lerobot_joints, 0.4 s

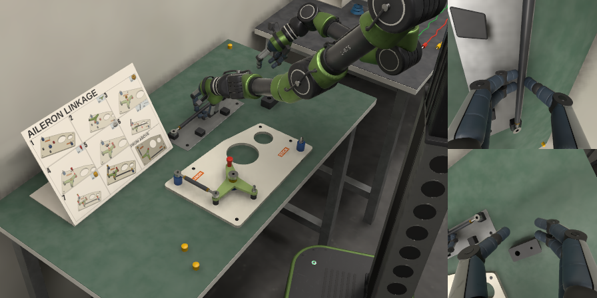R joints 35 -16 108 49 -69 82, 439 -364 116, 37 -15 -91, -66 -73 -15, 40, tips 0 -29 145, 12 28 147, -12 28 146. L joints -38 29 33 -100 -14 -73, 623 -150 32, 39 -17 -90, 84 -34 43, 8, tips 0 11 145, 12 -14 147, -12 -14 146. Torso joints 845. Base. Camera 196 1390 1270, 16 -73 -66, -97 -24 2
{"right_j1.pos": 35.2, "right_j2.pos": -15.9, "right_j3.pos": 108.0, "right_j4.pos": 48.7, "right_j5.pos": -69.0, "right_j6.pos": 81.6, "right_grip.pos": 32, "right_thumb_x.pos": 0.0, "right_thumb_y.pos": -29.3, "right_thumb_z.pos": 145.1, "right_index_x.pos": 11.5, "right_index_y.pos": 28.0, "right_index_z.pos": 146.5, "right_middle_x.pos": -11.5, "right_middle_y.pos": 27.6, "right_middle_z.pos": 146.4, "left_j1.pos": -38.0, "left_j2.pos": 29.1, "left_j3.pos": 33.0, "left_j4.pos": -100.2, "left_j5.pos": -14.3, "left_j6.pos": -72.8, "left_grip.pos": 6, "left_thumb_x.pos": 0.0, "left_thumb_y.pos": 10.6, "left_thumb_z.pos": 145.2, "left_index_x.pos": 11.5, "left_index_y.pos": -14.2, "left_index_z.pos": 146.8, "left_middle_x.pos": -11.5, "left_middle_y.pos": -14.3, "left_middle_z.pos": 146.3, "t1.pos": 845.0, "forward.pos": 0.0, "left.pos": 0.0, "turn_left.pos": 0.0}

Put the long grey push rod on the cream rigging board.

{"right_j1.pos": 35.2, "right_j2.pos": -16.0, "right_j3.pos": 108.0, "right_j4.pos": 48.7, "right_j5.pos": -69.0, "right_j6.pos": 81.6, "right_grip.pos": 32, "right_thumb_x.pos": 0.0, "right_thumb_y.pos": -29.1, "right_thumb_z.pos": 145.1, "right_index_x.pos": 11.5, "right_index_y.pos": 28.1, "right_index_z.pos": 146.3, "right_middle_x.pos": -11.5, "right_middle_y.pos": 27.9, "right_middle_z.pos": 146.4, "left_j1.pos": -38.0, "left_j2.pos": 26.6, "left_j3.pos": 39.4, "left_j4.pos": -84.6, "left_j5.pos": -14.1, "left_j6.pos": -88.9, "left_grip.pos": 0, "left_thumb_x.pos": 0.0, "left_thumb_y.pos": -2.9, "left_thumb_z.pos": 139.7, "left_index_x.pos": 11.5, "left_index_y.pos": -3.2, "left_index_z.pos": 142.0, "left_middle_x.pos": -11.5, "left_middle_y.pos": -4.4, "left_middle_z.pos": 142.3, "t1.pos": 845.0, "forward.pos": 0.0, "left.pos": 0.1, "turn_left.pos": 0.0}
